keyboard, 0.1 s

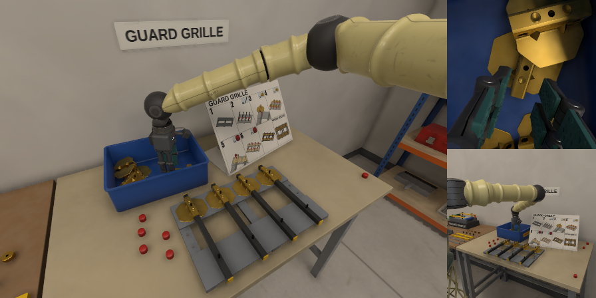R -192 489 578, 0 100 0, -8 0 -100, 34. Base. Camera 555, 1 58 81, 100 -1 0

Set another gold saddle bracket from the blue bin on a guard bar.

> f5 x3
